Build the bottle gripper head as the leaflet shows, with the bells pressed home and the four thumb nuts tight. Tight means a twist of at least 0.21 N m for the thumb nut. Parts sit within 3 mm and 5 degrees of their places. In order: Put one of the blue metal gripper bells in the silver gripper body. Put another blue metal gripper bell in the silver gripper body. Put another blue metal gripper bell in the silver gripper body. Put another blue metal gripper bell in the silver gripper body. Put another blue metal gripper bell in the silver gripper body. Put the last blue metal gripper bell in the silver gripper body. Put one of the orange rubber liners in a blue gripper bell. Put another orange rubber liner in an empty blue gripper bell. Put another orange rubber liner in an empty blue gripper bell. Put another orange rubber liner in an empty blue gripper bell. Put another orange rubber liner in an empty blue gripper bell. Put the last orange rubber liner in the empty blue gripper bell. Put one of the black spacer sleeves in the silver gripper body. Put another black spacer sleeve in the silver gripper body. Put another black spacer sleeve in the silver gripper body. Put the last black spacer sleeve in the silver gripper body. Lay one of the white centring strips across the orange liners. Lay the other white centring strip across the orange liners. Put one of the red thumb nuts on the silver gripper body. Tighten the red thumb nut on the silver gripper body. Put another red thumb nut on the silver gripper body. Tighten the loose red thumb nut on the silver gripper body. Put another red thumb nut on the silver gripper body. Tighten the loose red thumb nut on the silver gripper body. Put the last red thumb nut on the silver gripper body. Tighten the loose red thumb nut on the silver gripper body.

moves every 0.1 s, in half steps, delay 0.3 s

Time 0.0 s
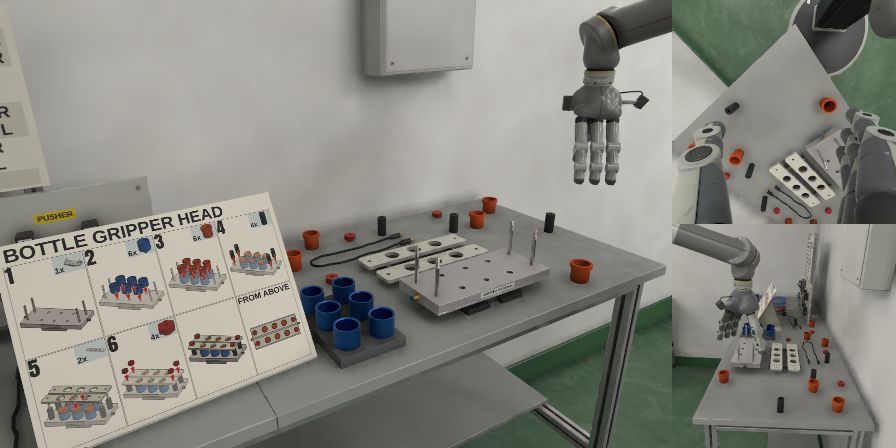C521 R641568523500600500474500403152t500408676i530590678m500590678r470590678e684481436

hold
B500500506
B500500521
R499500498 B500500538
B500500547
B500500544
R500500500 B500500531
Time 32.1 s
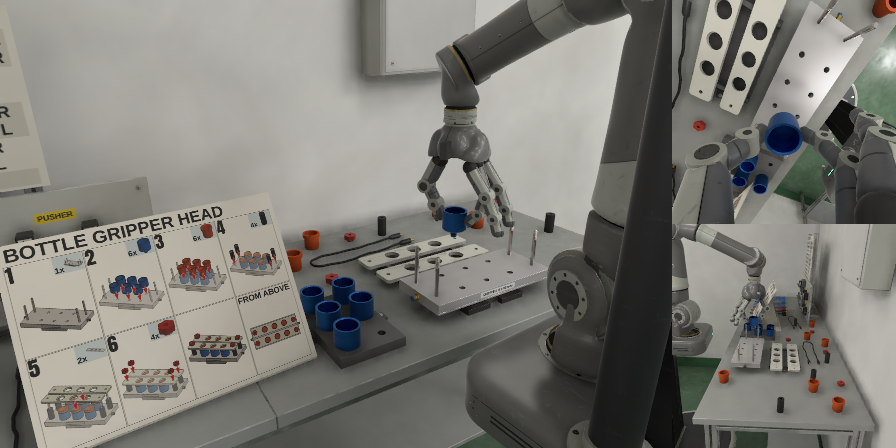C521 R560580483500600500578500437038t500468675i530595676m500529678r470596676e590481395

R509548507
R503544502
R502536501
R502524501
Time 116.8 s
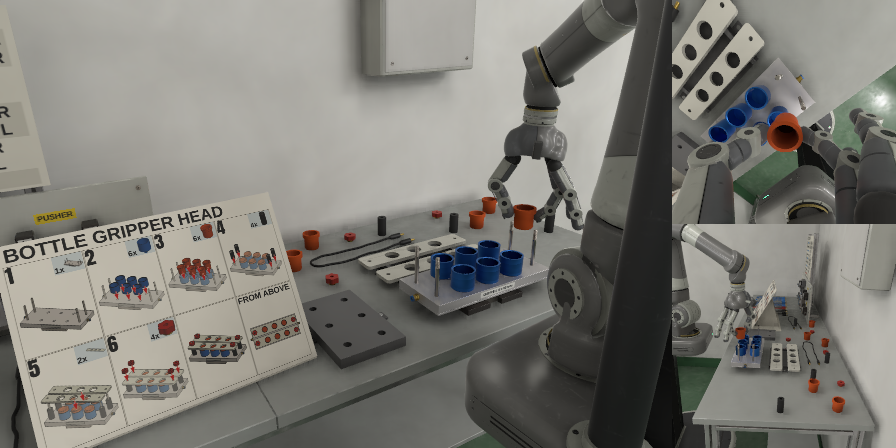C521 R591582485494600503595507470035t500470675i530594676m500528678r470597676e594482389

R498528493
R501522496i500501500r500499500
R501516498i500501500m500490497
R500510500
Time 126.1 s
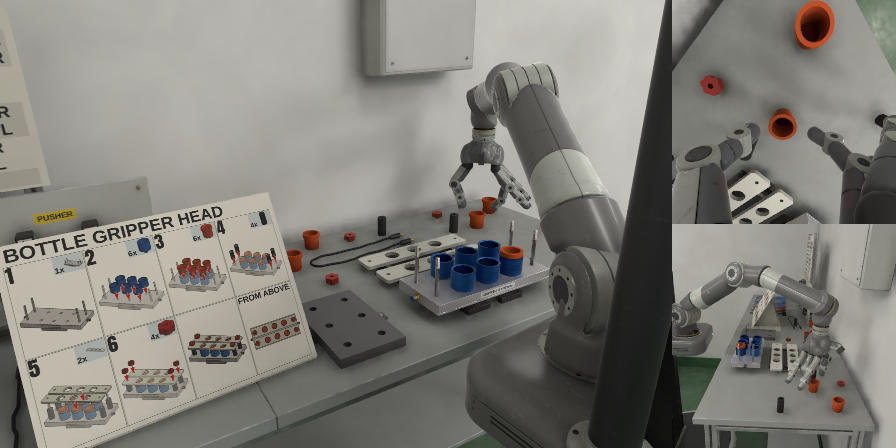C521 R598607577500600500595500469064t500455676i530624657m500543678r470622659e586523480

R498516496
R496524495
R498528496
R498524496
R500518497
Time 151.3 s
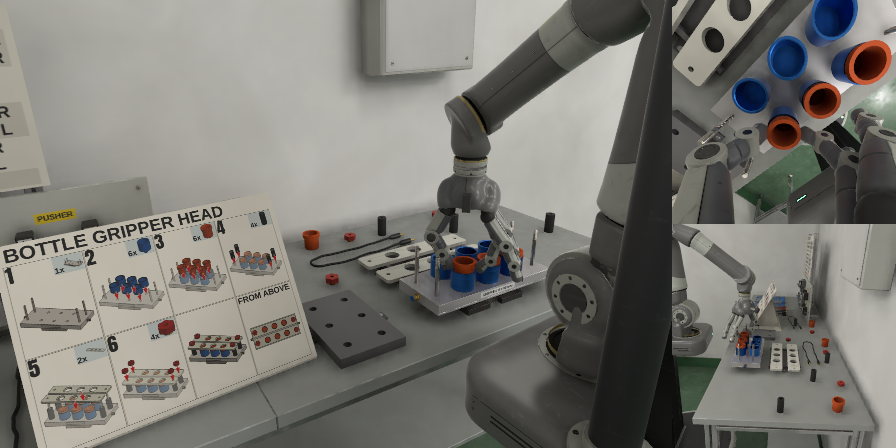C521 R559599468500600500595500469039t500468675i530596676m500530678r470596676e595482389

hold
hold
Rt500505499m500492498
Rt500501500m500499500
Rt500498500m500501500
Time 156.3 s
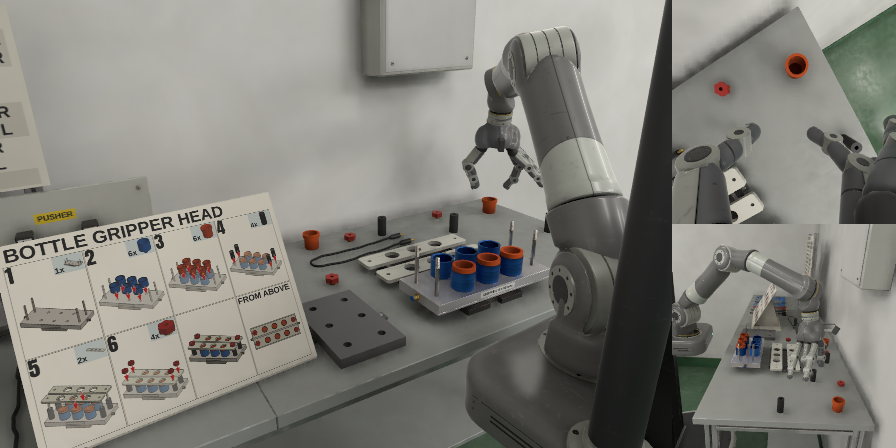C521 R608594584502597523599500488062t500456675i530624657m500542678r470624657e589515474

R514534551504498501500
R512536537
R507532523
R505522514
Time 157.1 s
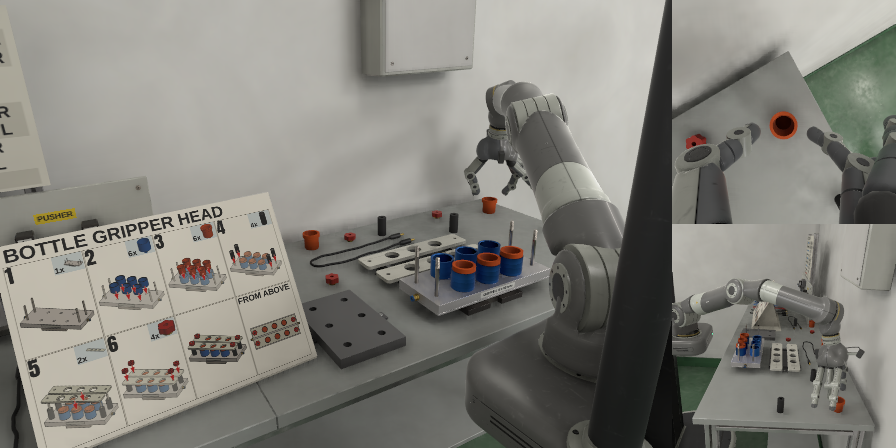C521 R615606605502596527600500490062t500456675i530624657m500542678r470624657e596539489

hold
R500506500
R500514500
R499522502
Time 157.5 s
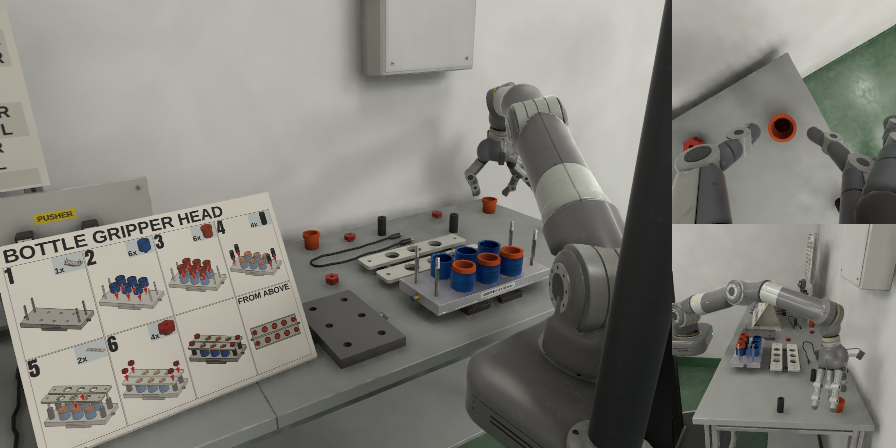C521 R615607605502596527600500490062t500456675i530624657m500542678r470624657e596539489

R499526502
R500524500
R500518500
R500510500
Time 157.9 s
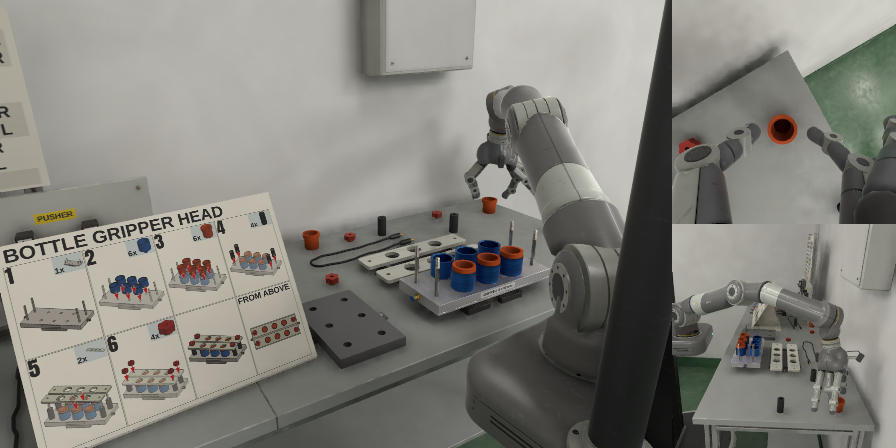C521 R615610605502596527600500490062t500456675i530624657m500542678r470624657e596540489

R500506500
hold
hold
hold
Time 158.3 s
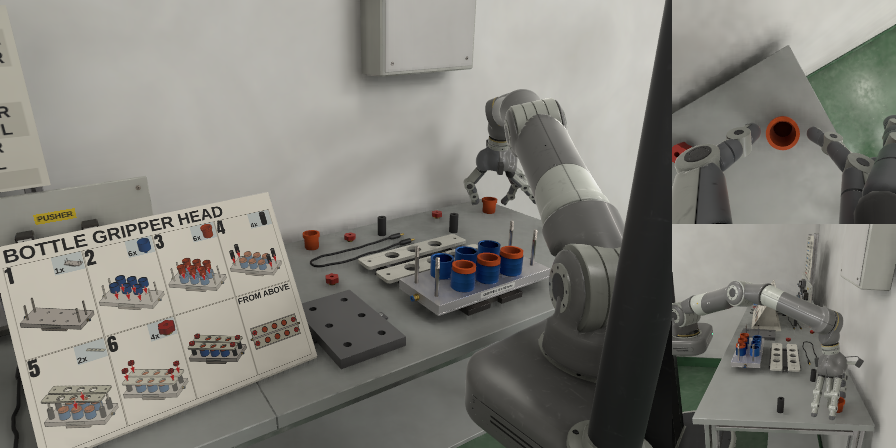C521 R615614605502596527600500490062t500456675i530624657m500542678r470624657e596540490

Rt500505500m500495500
hold
Rm500495500
Rt500505500m500495500
Rm500495500
Rt500504500m500495500
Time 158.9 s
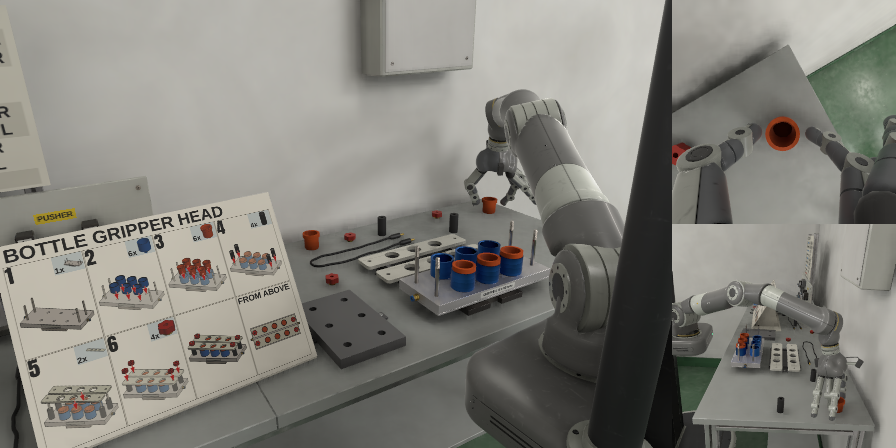C521 R615614605502596527600500490054t500460676i530624657m500538678r470624657e596540490

Rt500504500m500495500
Rt500504500m500495500
Rt500504500m500495500
Rt500501500m500497499
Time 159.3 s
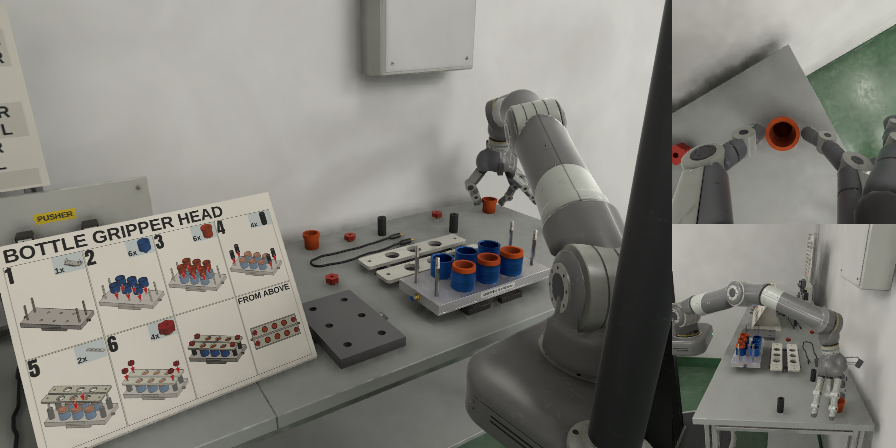C521 R615614605502596527600500490046t500463676i530624657m500533678r470624657e596540490

Rt500504499i500497503m500492498r500496503
Rt500508498i500493505m500487496r500493506
Rt500510498i500493506m500485496r500492506
Rt500511498i500492506m500485496r500492506
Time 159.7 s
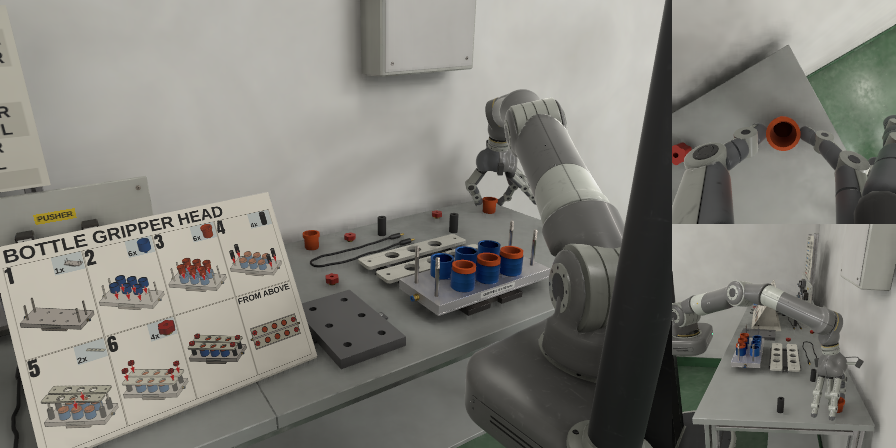C521 R615614605502596527600500490041t500465676i530624657m500530678r470624658e596540490

Ri500492506r500492506
Ri500492505r500492505
Ri500492505r500492505
R501498498i500492505r500492505
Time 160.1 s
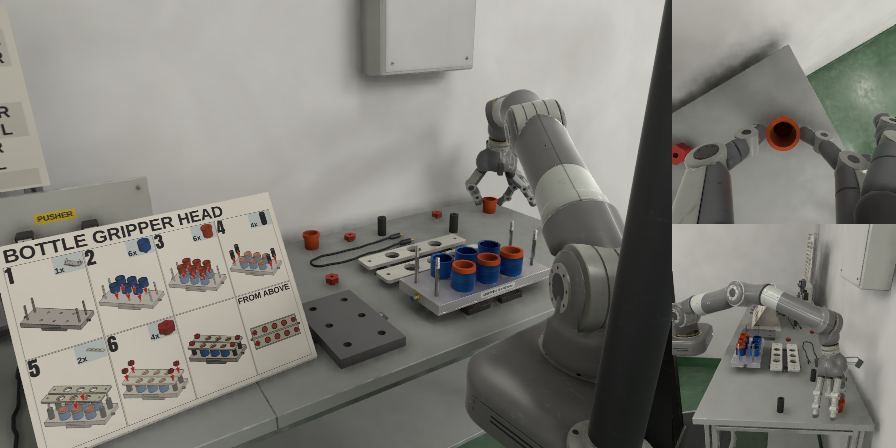C521 R615614605502596527600500490039t500466676i530614665m500529678r470614665e596540490

R500494497i500492505r500492504
R499486494i500492504r500492504
R498476493i500492504r500493504
R494468485500496500500i500493504
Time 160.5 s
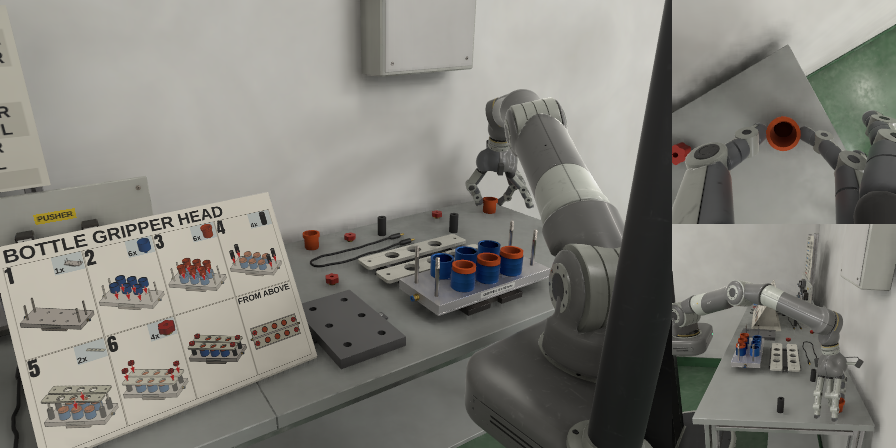C521 R615614605502596527600500490039t500466676i530605671m500529678r470604671e596540489

R488462473500492500500i500495503r500495503
R482456461500488500500
R476452449500484500500e497422452
R473450441500480500500
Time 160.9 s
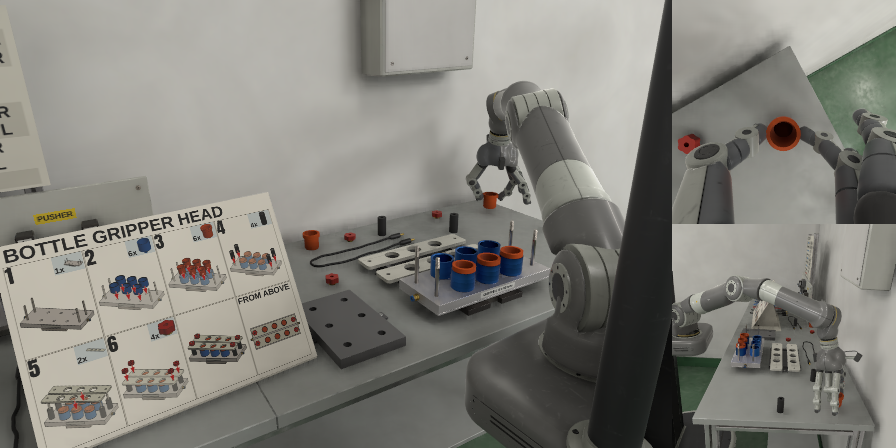C521 R614607602501596528600500493039t500466676i530596676m500529678r470597675e595532486

R472448435498478499500
R469454433497476500500
R464464432497474500500
R462474425496474499500
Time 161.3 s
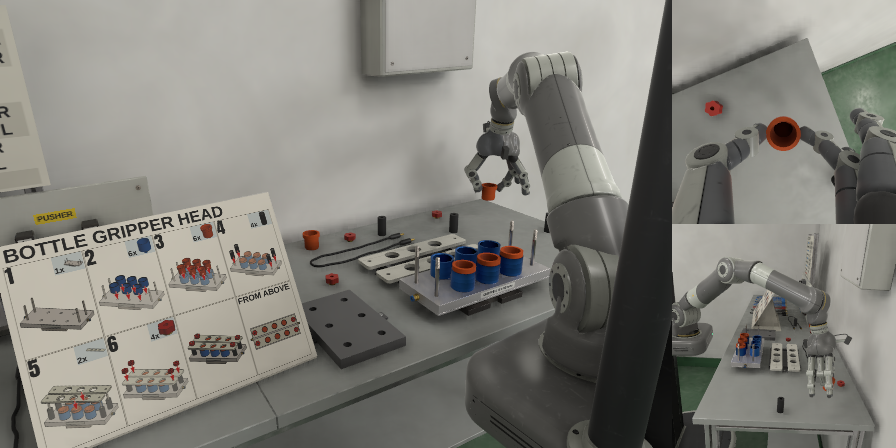C521 R608596589498596528600500508039t500467676i530595676m500529678r470595676e593514473

R459486415496474499500
R456492413496474499500
R456490413494474501500
R452488415496474502500
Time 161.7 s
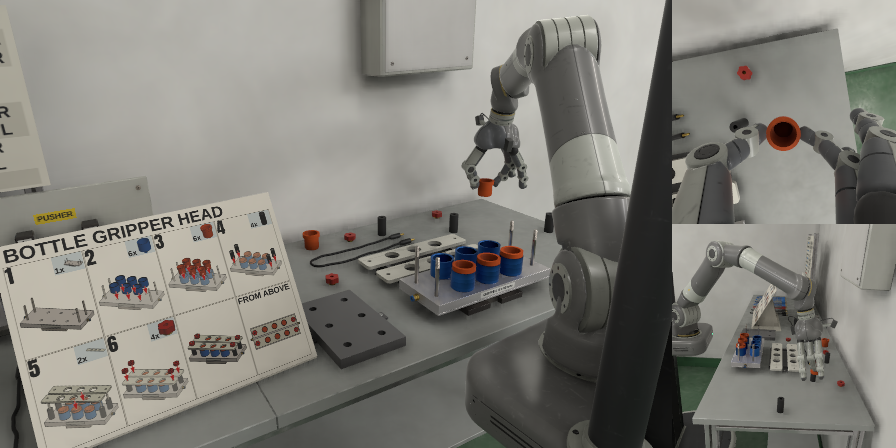C521 R600591572493596527596499527039t500467676i530595676m500529678r470595676e592501459

R451488414497472500500
R453488413497472500500
R453486413497474500500
R453486413497474500500
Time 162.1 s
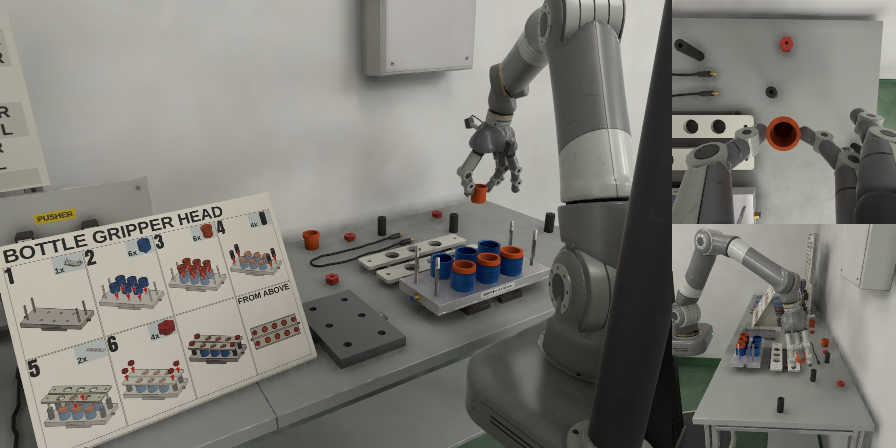C521 R590588553488596524589500546039t500467676i530595676m500529678r470595676e591491443

R451486414497472500500
R451488416496472502500
R454490419498474503500
R456490420499474502500
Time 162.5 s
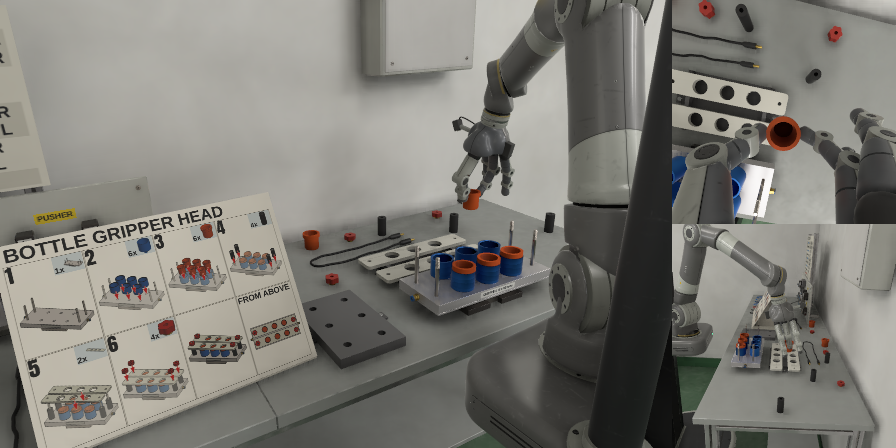C521 R579586534484597521577499564039t500467676i530595676m500529678r470595676e589485427

R454490419499474502500
R456492420499474502500
R457492421499474502500
R459494423499476502500
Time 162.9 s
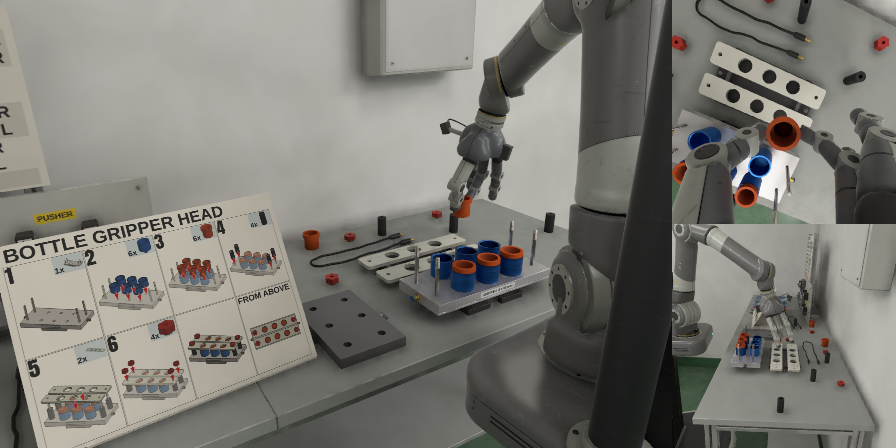C521 R569583515479596517563500578039t500467676i530595676m500529678r470595676e589482411

R462500425499478502500
R466508426499482502500
R470512428497482500500
R473514436497484500500
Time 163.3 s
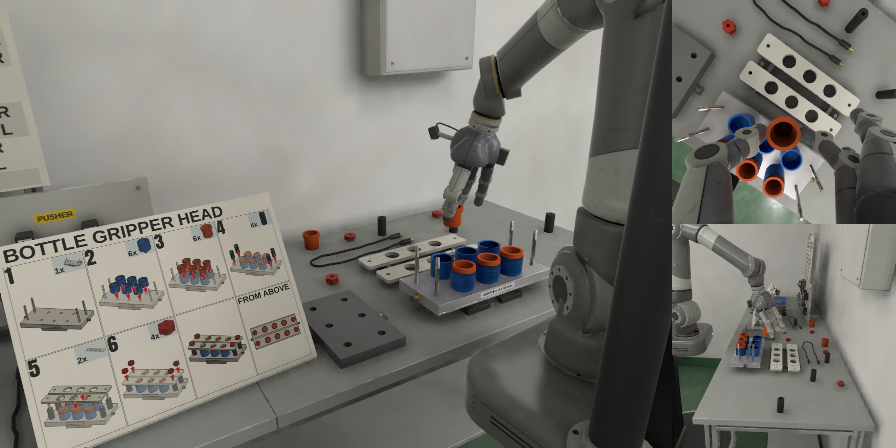C521 R560583498476596514548500588039t500467676i530595676m500529678r470595676e589481397

R480516451499488502500
R487520467499492502500
R495522484
R498520493
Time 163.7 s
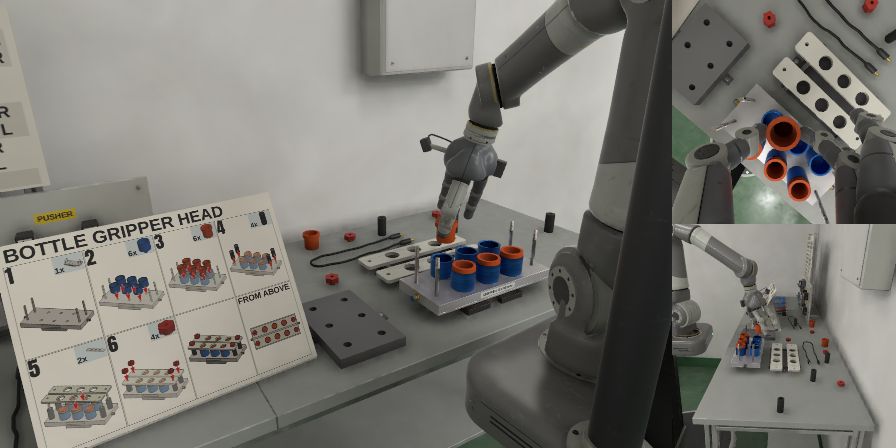C521 R554586484474596510537500593039t500467676i530595676m500529678r470595676e590482387

R500516497
R500512500
hold
R502502501
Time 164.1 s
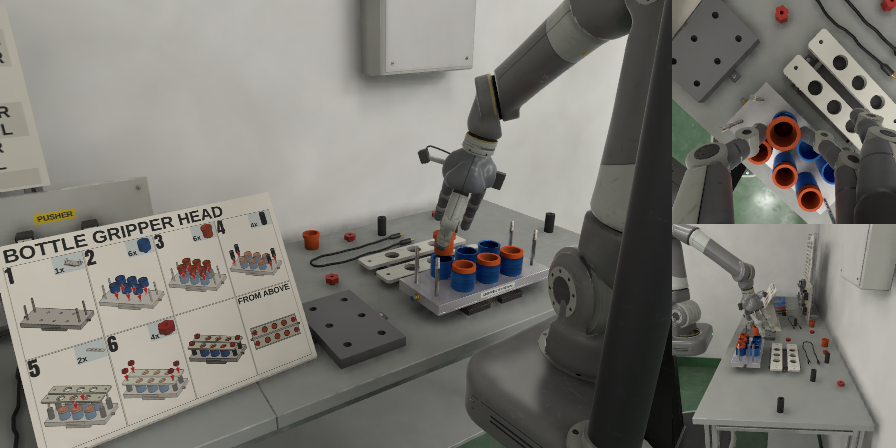C521 R553590481474596510536501593039t500467676i530595676m500529678r470595676e590482387

hold
R500500500
hold
hold
hold
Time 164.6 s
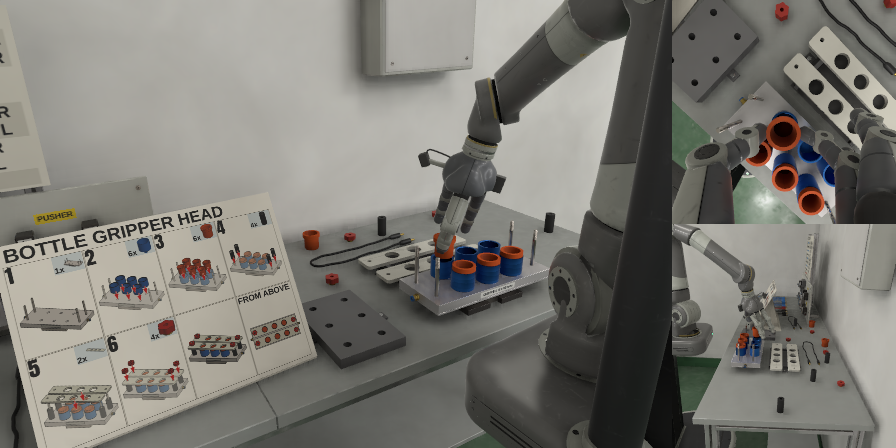C521 R553591481474596509536501593039t500467676i530595676m500529678r470595676e590482388

hold
R500502503
hold
R500502503
R499502502
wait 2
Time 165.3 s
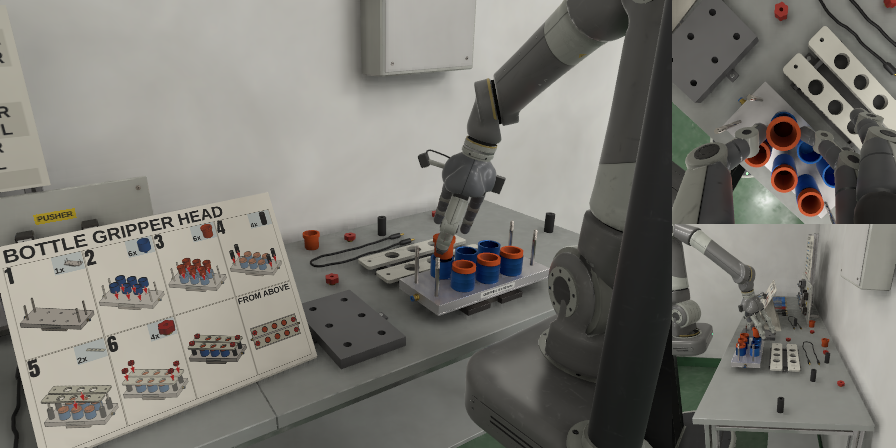C521 R553592482474596509536501593039t500467676i530595676m500529678r470595676e590482388

hold
R500502500502498501500
R500504500
R500506500
R500508500
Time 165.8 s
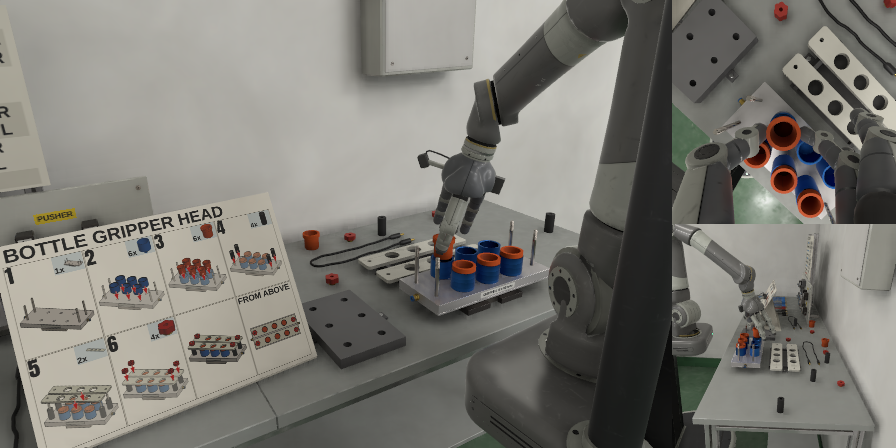C521 R553592482473596510535500594039t500467676i530595676m500529678r470595676e590482388

R500510500
R500510500
R500506500
R500502500
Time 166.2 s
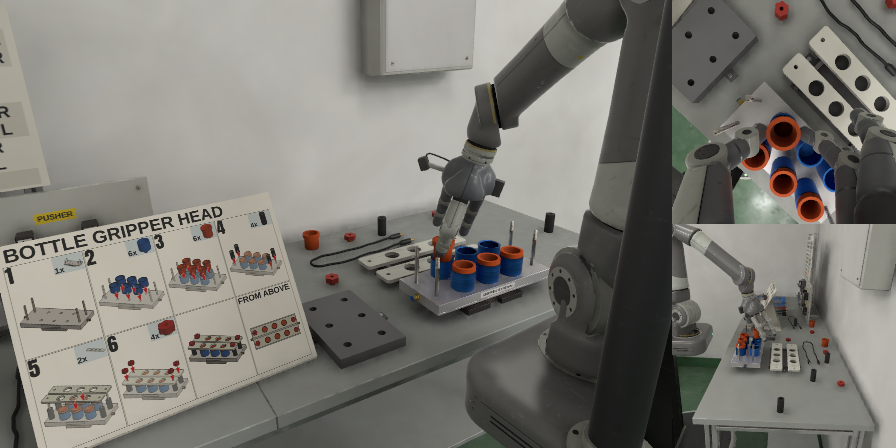C521 R553594482473596510535500594039t500467676i530595676m500529678r470595676e590482389

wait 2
R500504500
R500506500
R500508500
R500508500
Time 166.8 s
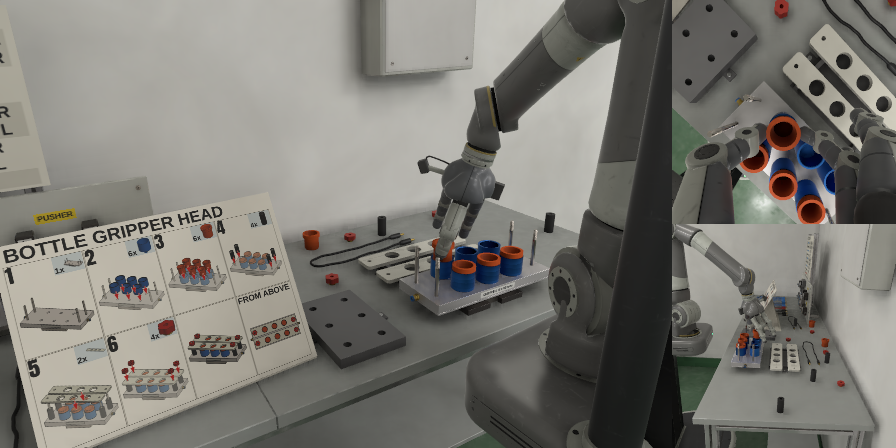C521 R553595482473596510535500594039t500467676i530595676m500529678r470595676e590482390

R500508500
R500508500
hold
hold
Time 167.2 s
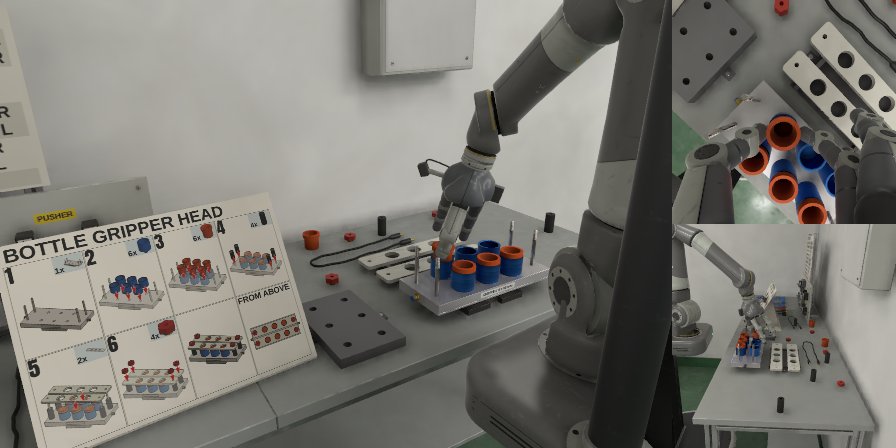C521 R553597482473596510535500594039t500467676i530595676m500529678r470595676e589482391

R500500500
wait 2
R500502500
R500504500
R500508500
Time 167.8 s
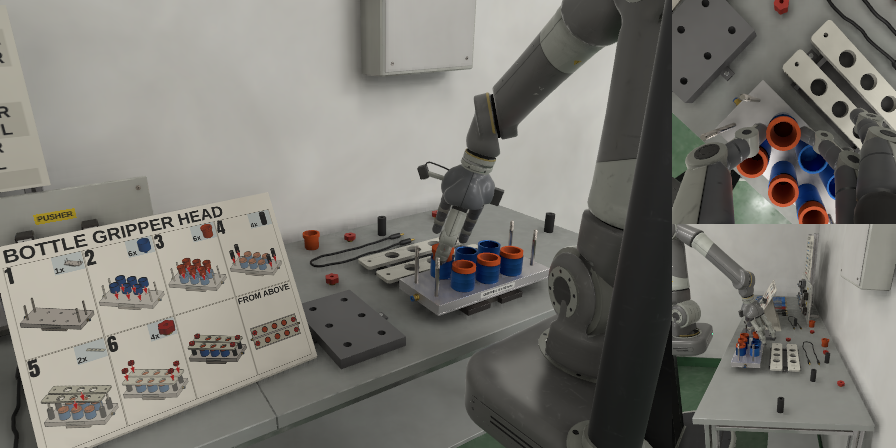C521 R553597482473596510535500594039t500467676i530595676m500529678r470595676e589482392

R502510501
R500510500
R498508499
hold
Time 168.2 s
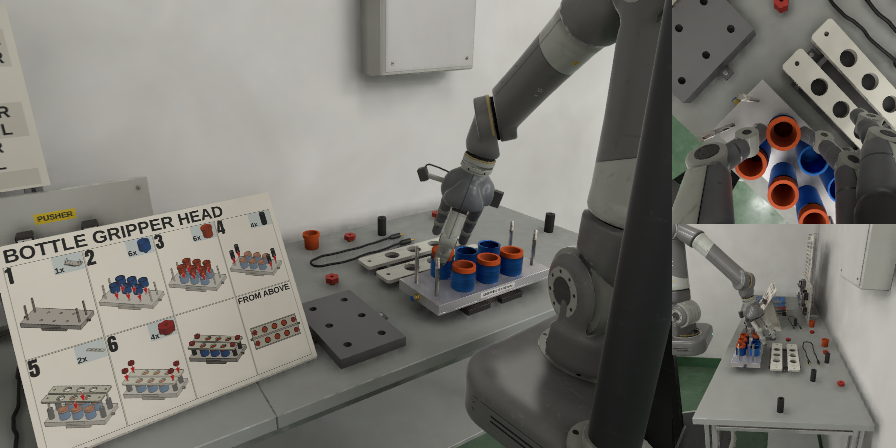C521 R553599482473596510535500594039t500467676i530595676m500529678r470595676e589482393

hold
hold
Rt500505499m500493499
Rt500499500m500499500
Rt500498500m500501500
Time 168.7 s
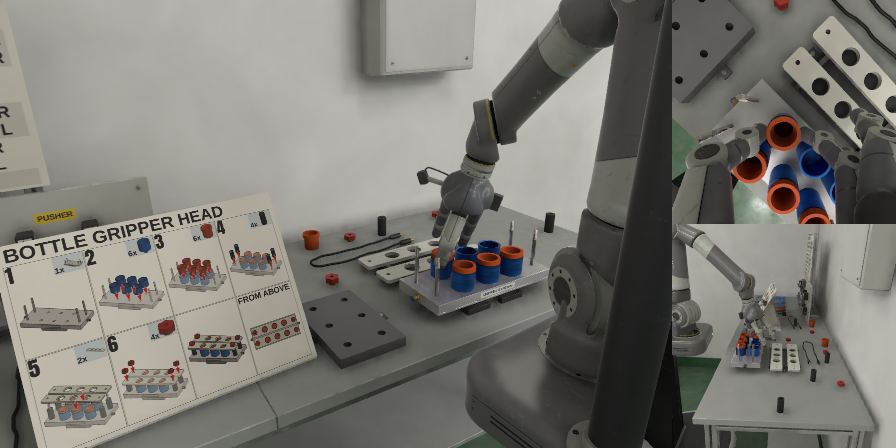C521 R553600482473596510535500594039t500467676i530595676m500529678r470595676e589482393

Rt500497500m500502500
Rt500496500m500503500
Rt500492500i500508496m500508500r500509496
Rt500494500i500517491r500518490
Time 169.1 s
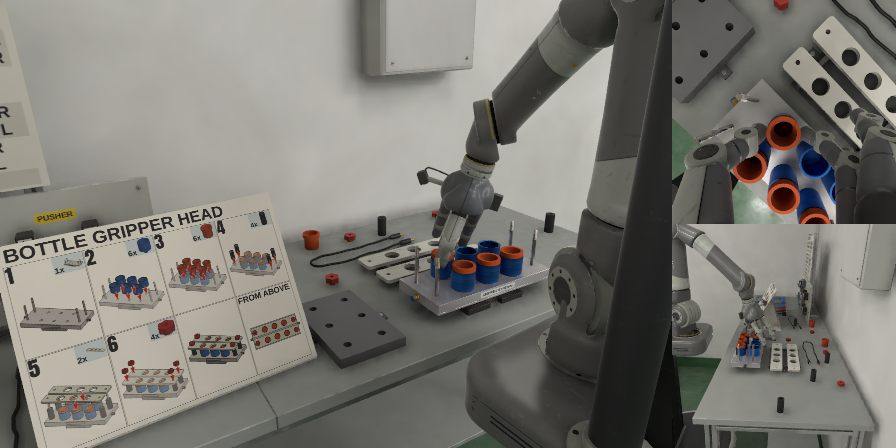C521 R553600482473596510535500594043t500465676i530595676m500531679r470595676e589482393

Ri500523486r500522486
Rt500499500i500516489r500516489
Ri500512490r500513490
Ri500508493
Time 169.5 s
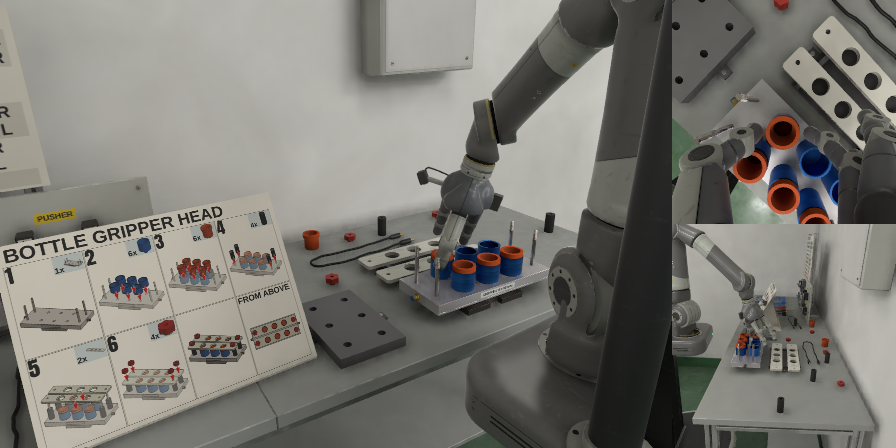C521 R553600482473596510535500594057t500458676i530614666m500539679r470613666e589482393

Rr500505496
Rr500503498
hold
Ri500501499
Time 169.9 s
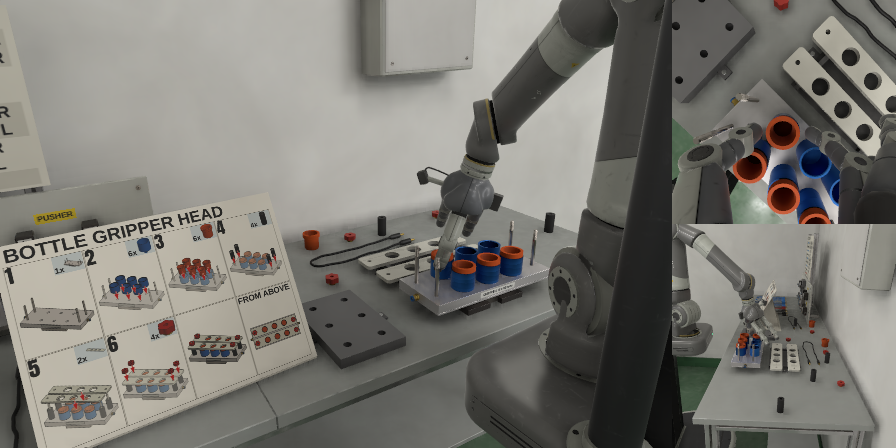C521 R553600482473596510535500594057t500458676i530624658m500539679r470624657e589482393

R500496500
R500492500
R502482501
R502470504
R499454507
R494440511
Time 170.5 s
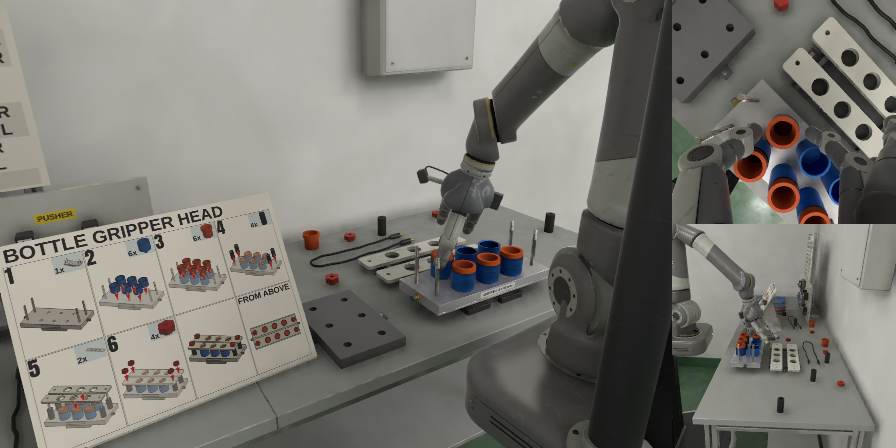C521 R553599482473596510535500594057t500458676i530624657m500539679r470625657e589482392

R489440514501494498500
R481452518504488498500
R477470520505480496500t500497500m500503499
R474488523506472495500
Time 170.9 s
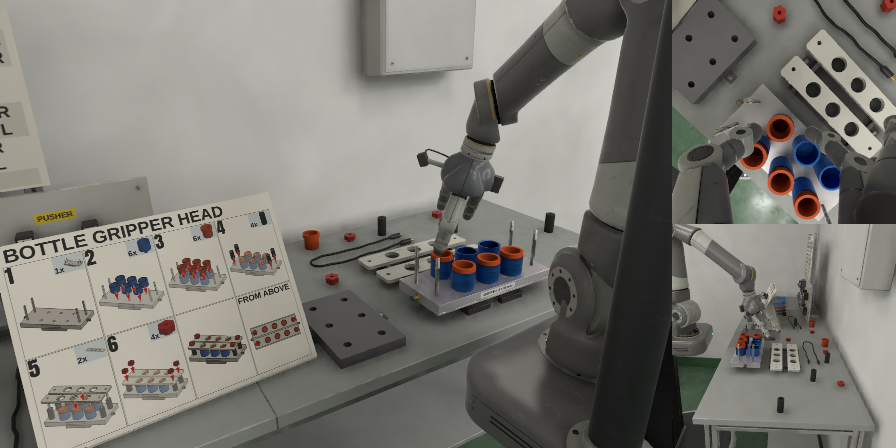C521 R552588484473596510535500594057t500458676i530624657m500539679r470625657e590482388

R470498525509468495500
R469504527509468495500
R470504525509466495500
R469504527511466493500
